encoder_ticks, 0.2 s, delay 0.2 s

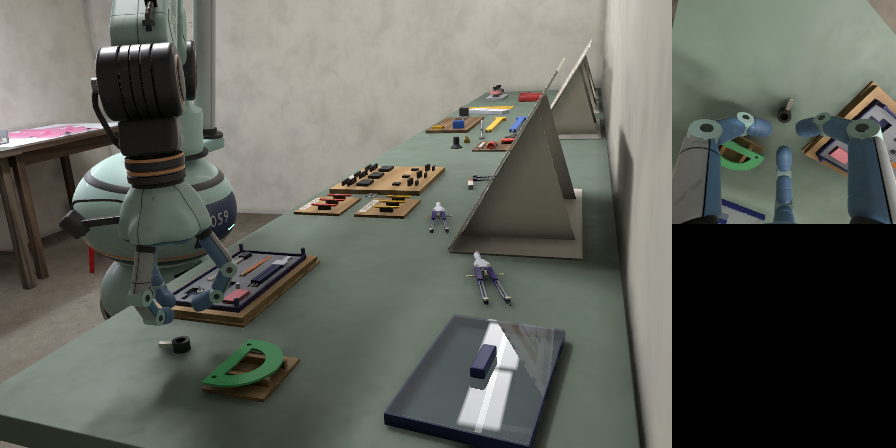R joints 55 52 70 9 54 -154, 336 -516 46, 0 0 -100, -8 100 0, 30, tips 0 -23 132, 20 11 132, -20 11 133. Torso joints 255. Base. Camera 749 -1011 316, -38 88 -28, 92 38 -7
2672,2635,2842,2148,2662,291,30,0,-23,132,20,11,132,-20,11,133,255,0,0,2048

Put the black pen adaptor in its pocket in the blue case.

2669,2677,2839,2152,2623,263,29,0,-22,132,19,11,132,-19,11,133,255,0,0,2048
